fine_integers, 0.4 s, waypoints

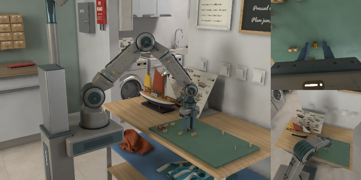R 523 -237 33, 0 0 -100, 100 0 0, 36. Camera -511 -1269 671, 53 80 -28, 84 -55 0
52341,-23657,3267,22233,22146,38,3606

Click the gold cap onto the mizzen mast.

52321,-23651,2711,22217,22137,49,3606
